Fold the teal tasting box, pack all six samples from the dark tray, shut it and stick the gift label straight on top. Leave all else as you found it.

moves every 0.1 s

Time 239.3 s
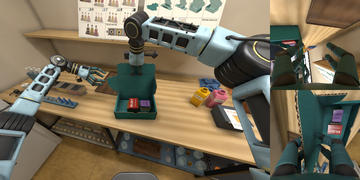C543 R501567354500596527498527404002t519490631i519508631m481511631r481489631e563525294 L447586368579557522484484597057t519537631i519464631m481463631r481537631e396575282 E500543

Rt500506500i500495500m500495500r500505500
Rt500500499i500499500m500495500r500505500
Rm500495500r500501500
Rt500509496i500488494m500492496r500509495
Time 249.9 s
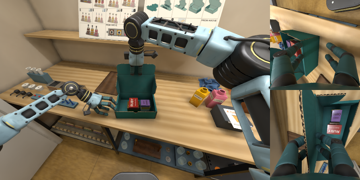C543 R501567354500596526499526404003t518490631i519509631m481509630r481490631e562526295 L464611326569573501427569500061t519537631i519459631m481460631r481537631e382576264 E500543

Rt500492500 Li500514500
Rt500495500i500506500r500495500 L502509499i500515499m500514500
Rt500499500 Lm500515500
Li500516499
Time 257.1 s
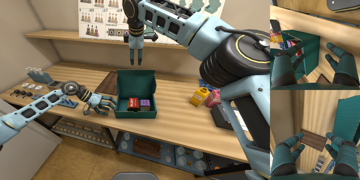C543 R501551367500593538499538407058t518462631i519536631m481537631r481462631e551523294 L464610327569572500428569500058t519537631i519463631m481463631r481537631e382576264 E500543

R501509472498500500500e524492498
R501514455496500500500e536490495 Li500518498m500514499
R501517444496500500500e539489493
R502520442494500500500
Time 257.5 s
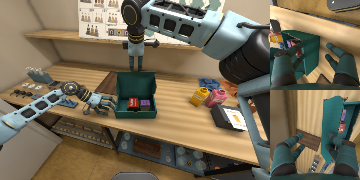C543 R500556353500593536499536407058t518462631i519536631m481537631r481462631e561520293 L464610327569572500428569500058t519537631i519463631m481463631r481537631e382576264 E500543

R501526444493500500500
R501532447492500500500 Lm500515499
R500539451491500500500i500501500 L501509499
R501544456491500500500e515509502
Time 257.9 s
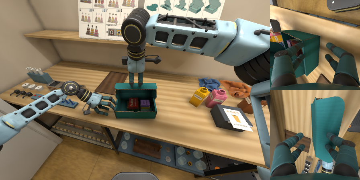C543 R500566336500596529499529404057t518462631i519536631m481536631r481462631e570521292 L464610327569572500428569500058t519537631i519463631m481463631r481537631e382576264 E500543

R501548461491500500500e511511504
R501548469492500499500i500502500m500501501e508512505
R500544479e504513506 Li500518498
R501536491497500500500i500503500
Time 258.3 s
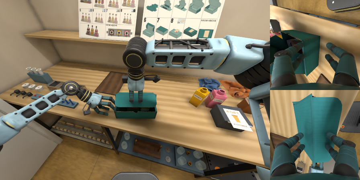C543 R500582326501598522499522402058t518462631i519537631m481537631r481462631e573525293 L464610327569572501428569500057t519537631i519463631m481463631r481537631e382576264 E500543

R501529500i500501500
R501520505500500500500
R501512505501500500500i500499500m500499500
Rm500498499
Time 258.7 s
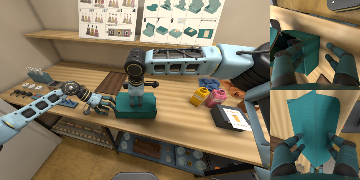C543 R501587327500598521499521402060t518462631i519539631m481540632r481462631e574528295 L464610327569572501428569500057t519537631i519463631m481463631r481537631e382576264 E500543

Rm500497499
Ri500497500m500496499
hold
R500501502m500495500
R500503505500500500500
R500505510499500500500i500496501
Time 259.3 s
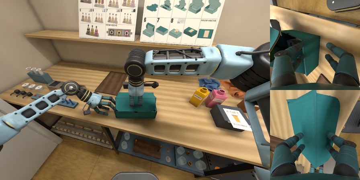C543 R500588327500598521499521402060t518462631i519538631m481539631r481462631e573528295 L464610327569572501428569500057t519537631i519463631m481463631r481537631e382576265 E500543

R501509515m500495500
R501513517
R501516513m500494500
R500516506i500495500
